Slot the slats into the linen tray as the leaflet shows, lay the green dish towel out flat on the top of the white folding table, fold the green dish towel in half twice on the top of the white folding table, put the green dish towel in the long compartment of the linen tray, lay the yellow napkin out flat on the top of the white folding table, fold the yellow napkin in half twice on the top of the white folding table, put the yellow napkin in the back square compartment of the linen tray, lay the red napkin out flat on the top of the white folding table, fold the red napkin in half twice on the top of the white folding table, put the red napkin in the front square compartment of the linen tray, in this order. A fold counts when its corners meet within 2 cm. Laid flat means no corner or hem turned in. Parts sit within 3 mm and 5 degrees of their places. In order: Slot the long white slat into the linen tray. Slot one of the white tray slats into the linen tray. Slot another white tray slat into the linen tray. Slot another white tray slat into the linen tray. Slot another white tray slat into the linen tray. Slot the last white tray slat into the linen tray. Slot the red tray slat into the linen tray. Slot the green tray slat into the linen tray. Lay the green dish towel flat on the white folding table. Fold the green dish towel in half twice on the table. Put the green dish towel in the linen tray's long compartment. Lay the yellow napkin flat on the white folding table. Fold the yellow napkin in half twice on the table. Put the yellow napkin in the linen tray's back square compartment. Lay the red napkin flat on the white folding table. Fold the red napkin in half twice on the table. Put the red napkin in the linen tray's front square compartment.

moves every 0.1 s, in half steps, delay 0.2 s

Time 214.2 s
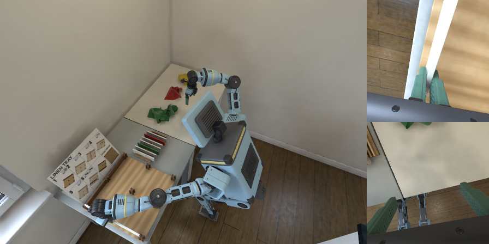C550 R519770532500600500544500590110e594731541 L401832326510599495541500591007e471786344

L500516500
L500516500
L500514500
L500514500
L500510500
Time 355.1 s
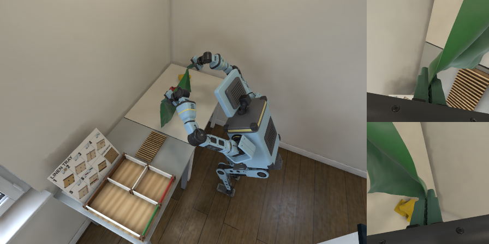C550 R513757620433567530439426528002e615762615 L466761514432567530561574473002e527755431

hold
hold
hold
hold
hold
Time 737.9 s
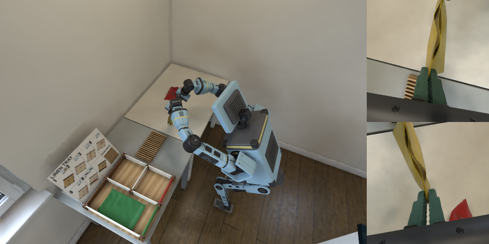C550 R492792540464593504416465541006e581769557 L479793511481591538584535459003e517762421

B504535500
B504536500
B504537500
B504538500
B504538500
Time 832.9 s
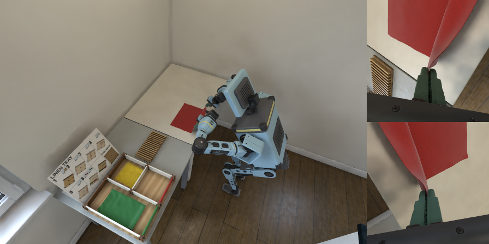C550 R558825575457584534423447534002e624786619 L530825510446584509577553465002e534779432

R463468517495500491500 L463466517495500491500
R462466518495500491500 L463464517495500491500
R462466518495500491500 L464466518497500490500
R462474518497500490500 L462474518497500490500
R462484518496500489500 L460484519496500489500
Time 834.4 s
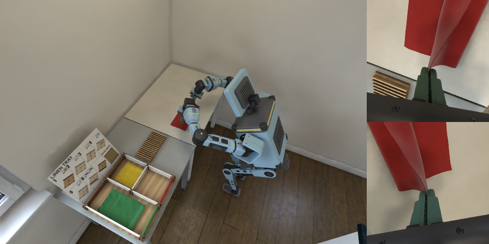C550 R529824588485597520411479540002e607785603 L501824523476597497589521460002e535781452

R480530509496498493500 L478528510498502492500
R477530509496500493500 L478530510499502494500
R477526509497500495500 L480528509499500494500
R482522508497500495500 L483524507499500494500
R491514505 L491514505500500496500
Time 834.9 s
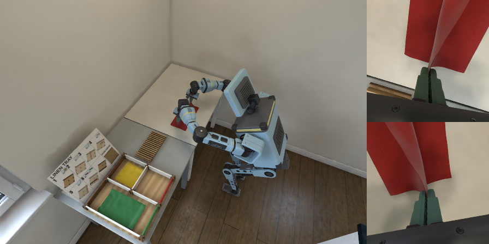C550 R523832591493599515409487540002e602788596 L494832526483599496590513459002e536785460

hold
hold
hold
hold
hold
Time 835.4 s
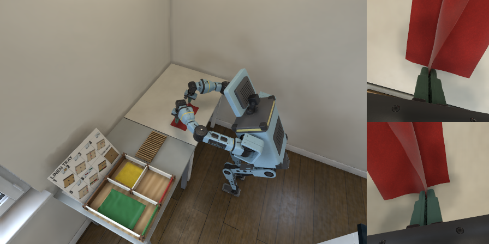C550 R521834592494599514409489540002e600789594 L493834527486599495591511459002e537786462

hold
R497502502496500498500 L497502499499500494500
R496506505493500495500 L495506499500500488500
R496510505490500494500 L493508500499500487500
R499508505493500495500 L493508500500500488500
R498506504494500497500 L494506501501500490500
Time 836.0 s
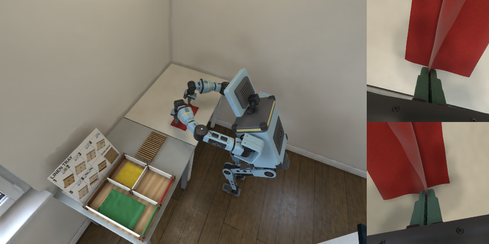C550 R520836593497600509409494541002e599789591 L492835527493600495591504459002e538787465

R496508505494500497500 L494506501500500493500
R493510504 L492508502500500496500
R493508504498500497500 L491510505500500496500
R493508504498500497500 L490508503500500496500
R495508503 L492508502
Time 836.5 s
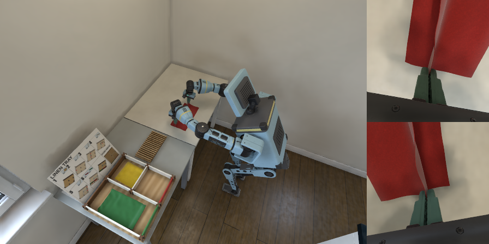C550 R519838594500600504409499541002e596790585 L490837527500600496591498459002e541788472

R498504504499500498500
L500502500500500500500
hold
hold
hold
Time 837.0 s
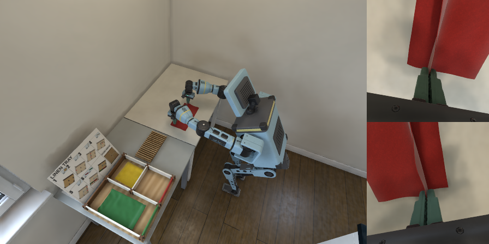C550 R518839594502600503409500541002e593789580 L489839527501600496591497459002e542788475

hold
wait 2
R497506502499500503500 L495506503
R492512502501500506500 L490512503501500502500
R491514505501500506500 L491516505
R491512505501500506500 L491514505501500502500
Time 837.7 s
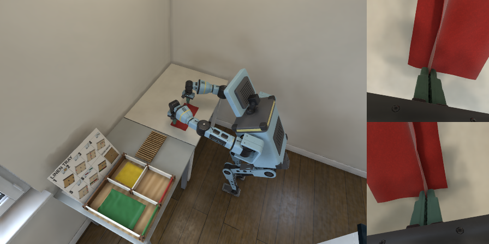C550 R517840595499600504409498541002e594790582 L488840528501600496591498459002e543789477

R490512503501500506500 L491514508502500503500
R490512503501500506500 L490512506
R494508501 L495508503
Le502502499
Le493502488
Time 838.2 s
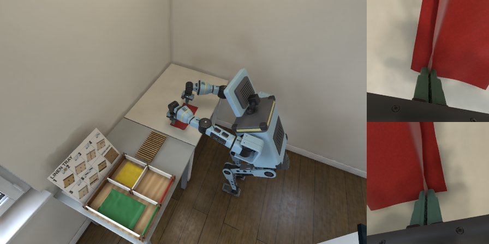C550 R515843595494600505409493541002e595792584 L485843529499600497591500459002e547790484

hold
L500502500500500500500
hold
hold
hold
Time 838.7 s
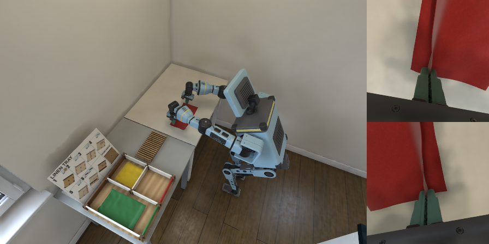C550 R515843596494600505409493541002e595793584 L485843529499600497591500459002e546790483

hold
R497500502502500503514 L495500503504500502514
R492500502501500506517 L491500505507500508517
R489500504502500508500 L489500504506500510500
R487498505505500509511 L487500505506500510512
R486498508505500509500 L486498508506500510500
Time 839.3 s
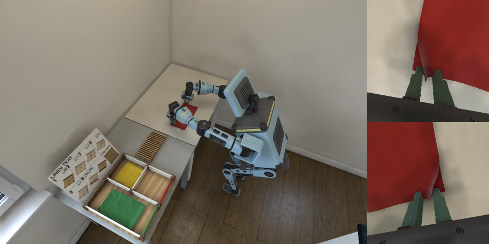C550 R514843596490599506409489541019e596793586 L484843530494600500591506459019e542790476

R485496506502500508508 L489496509506500510508
R487492505502500508500 L487492505505500509500
R489486504503500505507 L489486504503500505506
R497478502 L497478502502500503500
R504472495500500500508 L506472499501500502508
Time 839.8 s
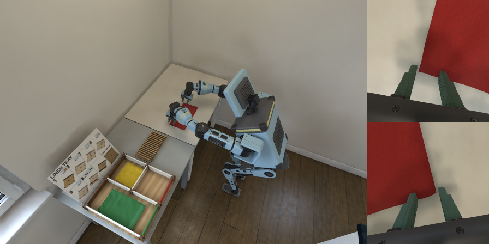C550 R510841598484598509410481540045e596792587 L480841532486599505590515460044e541789473

R515472489502500496500 L514470496499500498500
R518476480502500492506 L523476500497500495507
R521486469505500485500e495482487 L534486503498500492500
R522498459508502482507 L544496504496500489506
R523504456508502479500 L549502504495500487500e500508496
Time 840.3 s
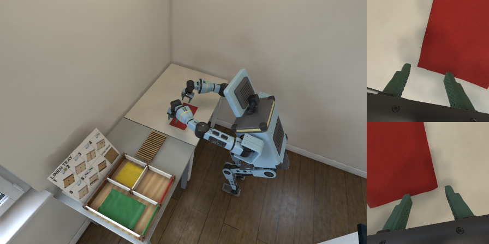C550 R514835593489599512409486540059e596789587 L486835532488599504591512460059e539786469

R524504458506502478504 L548504507496500486505
R522502462505502481500 L541502504497500488500
R517502469505500485500 L537502504497500490500
R511500482504500491500 L523500503
hold
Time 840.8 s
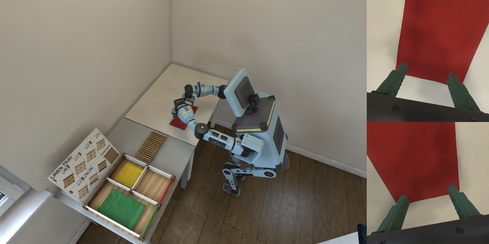C550 R520836583507598518409499541070e593788578 L498835533499600500591501459070e539787468

hold
hold
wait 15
R498516501 L500516500
R498532501 L500532500
R500536500 L499540498
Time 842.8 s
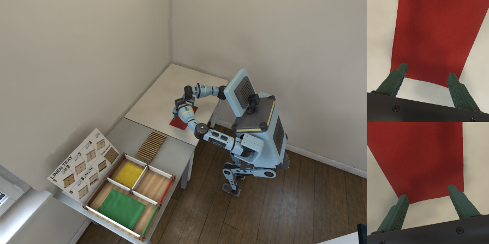C550 R520836582509598519409500541070e592788577 L499836534500600500591500459070e539788468

R501532502 L499536498
R501524502 L500526500
R500518500 L500518500
R500514500 L500516500
R497512499500498500500 L502514499
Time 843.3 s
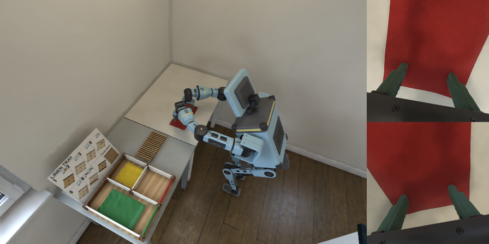C550 R520844582509598519409500541070e592793578 L498844534500600500591500459070e538792467

R496508500500494500500 L508508498500494500500
R496504500500488500500 L515502494500488500500
R494502501500484500500 L522502490500484500500
R492502502500482500500 L525502488500482500500
R489502502500480500500 L528502488500480500500
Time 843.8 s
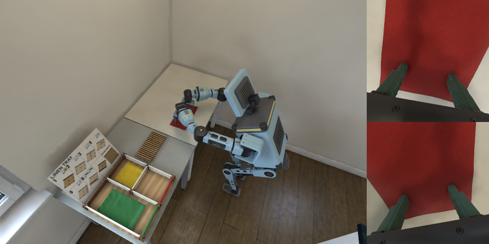C550 R519846582507598520406500535070e592794577 L501847533500600500594500465070e537793463

R488502500500478500500 L530502487500478500500
R488502500500476500500 L532502488499476498500
R488502500500474500500 L533504490499474498500
R487502498500472500500 L536502490500474500500
R485502495500472500500 L538502489500472500500
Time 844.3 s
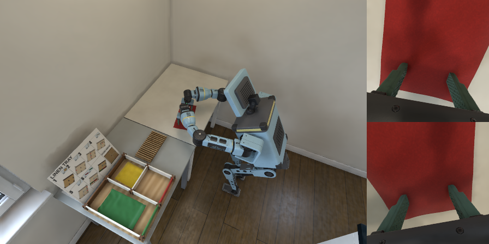C550 R516846583503598521401500515070e592794576 L509847529500600500599500486070e535794456

R484502493500470500500 L539502491500470500500
R484502493500470500500 L540502493499470498500
R485504490500470500500 L542502496499470498500
R484504488500468500500 L543502498500470500500
R485504486500468500500 L544502500500468500500
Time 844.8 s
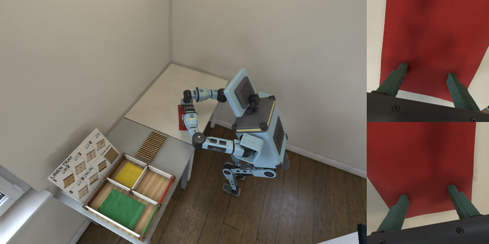C550 R513846581497598521401500487070e591794573 L520847527500600500599500514070e534795451

R484504484500468500500 L542502501500468500500
R483504482500466500500 L541502504500468500500
R483502480500468500500 L543502507500468500500
R486502480500468500500 L543502510499468498500
R490502478500468500500 L541502511499468498500
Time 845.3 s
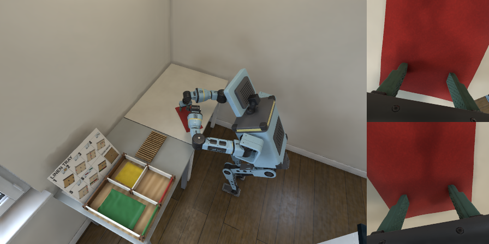C550 R508846576491598519410500457070e590794570 L532847528499600500590501543070e534795451

R490504478500468500500 L539502512500470500500
R490504476500470500500 L537502511500470500500
R492504475500470500500 L535502512500470500500
R495504475500472500500e500496504 L533502513500472500500
R495504475500472500500 L529502513500474500500
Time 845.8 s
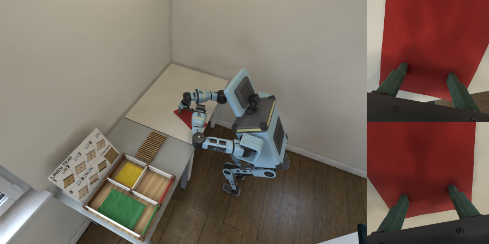C550 R506846570486598515427500432070e590794570 L543847531499600500573500568070e535796454

R495504475500474500500 L524502514499474498500
R495502475500476500500 L522502515499476498500
R498502476500476500500 L522502515500478500500
R499502478499478498500 L520502514500480500500
R500502479499482498500 L516502512500482500500
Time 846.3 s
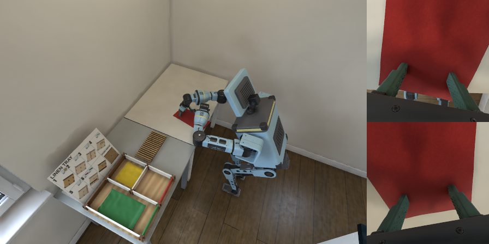C550 R504846563482598512446500416070e590794570 L550847534500600500554500584070e536796459

R501502481500484500500 L513502511500484500500
R500502484500486500500 L512502509500486500500
R500502493500492500500 L508502507
L502502503
hold
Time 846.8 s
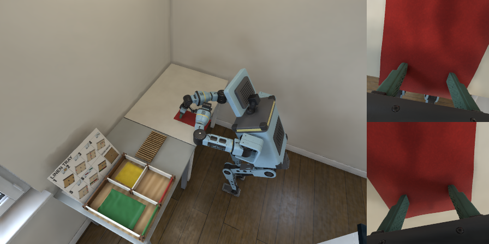C550 R504846558481598508460500408070e590794570 L554847537499600500540500592070e537797462

hold
R502488499499502498500 L498488501e499486498
R506474499499504498500 L497476499500504500500
R512468500499508498500 L496472493501510502500
R522472506496514498503 L496476489502516503503
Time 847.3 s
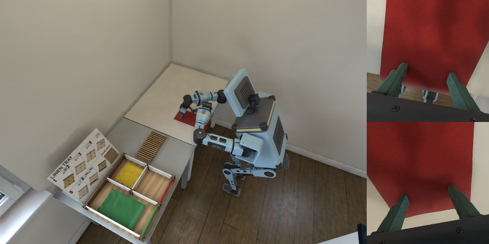C550 R505844558482598508459500409070e590793571 L554844537499600500541500591070e537794462

R537480511496524498500 L494482482503522505500
R551488516496532498495 L492486479504528507497
R558492517495534499500e530496571 L490490476504532507500
R560494516494534497496 L492492475505534509496
R560492516494536497500 L491492473503534510500
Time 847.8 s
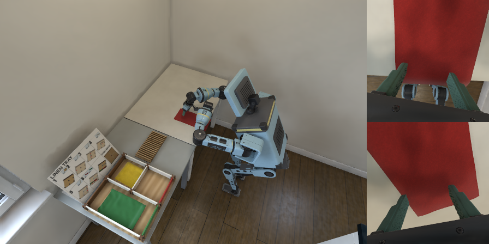C550 R516838561485598509439498421068e596791585 L552839532494600504561500579067e535792456

R560492516494536497500 L489492474503534510500
R559490519494536497500 L490492476505532509500
R559492519494536497500 L492492475505532509500
R558492512494534497500 L495494475505534509503
R556494504495534499497e528498537 L498496476503534510497
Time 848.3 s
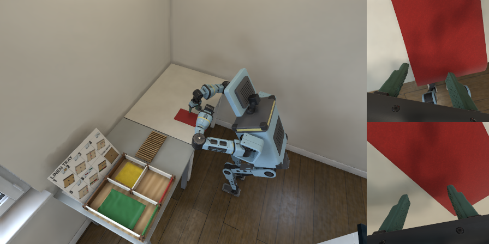C550 R532836566489599507416495446066e605792600 L550837525488599511583504556066e533790445

R554496494494534501500 L500500479503532510500
R554498485492534507500 L500500484503532510500
R554502473492532510500 L504500486504532511500
R552506465491532512500 L506502490503532512500
R551508461492532514500 L507504492503532512500e500494479
